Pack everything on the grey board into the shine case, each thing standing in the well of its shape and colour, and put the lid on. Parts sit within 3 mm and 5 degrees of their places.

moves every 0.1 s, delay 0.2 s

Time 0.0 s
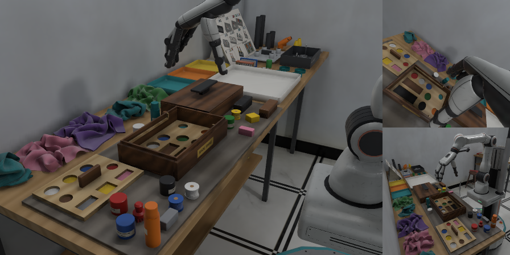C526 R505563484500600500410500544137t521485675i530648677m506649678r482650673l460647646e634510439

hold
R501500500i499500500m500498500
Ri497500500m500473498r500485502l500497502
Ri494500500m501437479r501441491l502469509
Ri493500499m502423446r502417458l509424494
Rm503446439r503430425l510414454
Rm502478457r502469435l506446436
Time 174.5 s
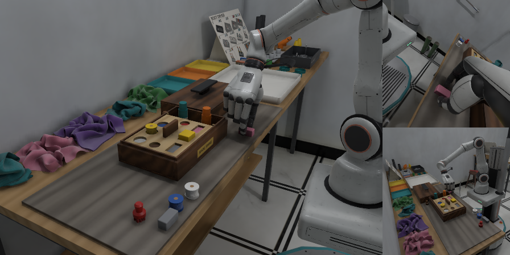C526 R546623507500600500449500414017t522540676i522594678m509562605r486557594l470556585e608510460

Rt500503500i500496500
Ri500496500
Rt499503500i500495500
Rt499503500i500498500
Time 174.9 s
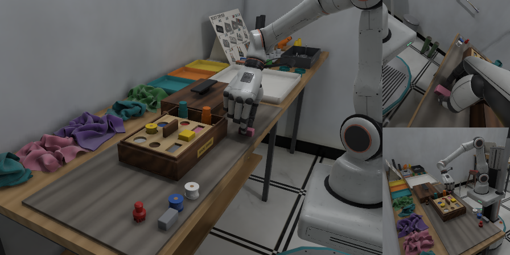C526 R546622506500600500449500414010t522544676i522589678m509562605r486557594l470556585e608510460

Rt500499500
Rt501503499i501496498m500499499r500500498l500500499
Rt501506498i501492497m500499495r500500496l500500496
Ri501493498r500500496l501500496
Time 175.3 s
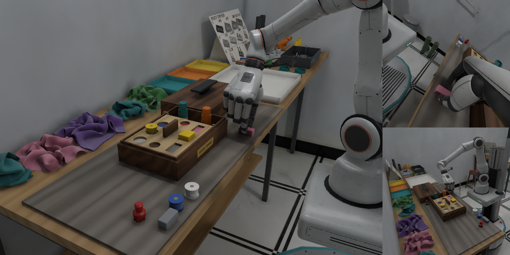C526 R546622506500600500449500414009t522544676i522587678m509562605r486557594l470556585e608510460

Rt500507498i500495499m500500495r500500496l501501496
Rm500500495r500500496l501501496
R501496499r500500496
R501491499m500500496r500501496l500501497
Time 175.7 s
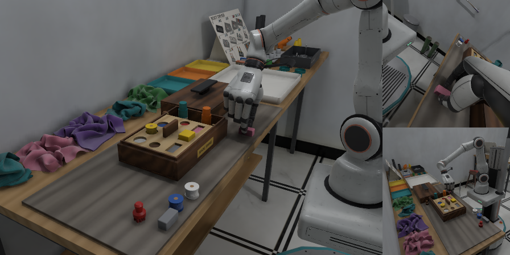C526 R546623506500600500449500414008t522545676i522587678m509562599r486557588l470557579e608510460

R501485500i501494498m500500496r500501496l500501497
R500480500
R500473500m500500496r500501496l500501497
R500466500m500501496l500501497
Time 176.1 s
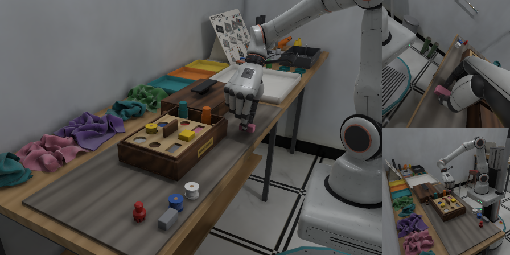C526 R547617506499600500449500414008t521545676i522586678m509562594r486557584l470558575e610509458

R501460499
R499458499500501499500t501506499m500502498r499502498l500501499
R494461497499506499500
R489468494499512499500
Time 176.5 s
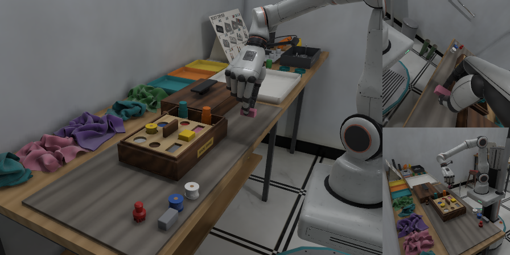C526 R546598506499600501448501415009t522545676i522586678m510564590r486559580l469559572e613508452

R487481492499516500500r500502499
R486491491500517500500
R485498491500517500500
R484500491500517501500
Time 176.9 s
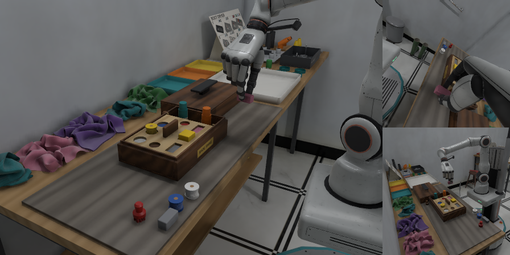C526 R541591504500600500431500427009t522545676i522586678m510564589r486561579l469560572e617508446

R484500491500517501500
R485499492501517501500
R485499492501517502500
R485499492501517502500
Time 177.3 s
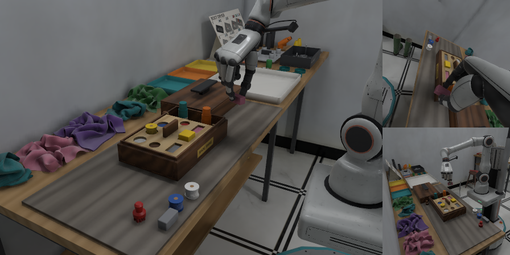C526 R534591500502600500414501450009t522545676i522586678m510564589r486561579l469560572e621508441

R485500491501517502500
R485500491500517502500
R485500492501517501500
R485500492501517501500
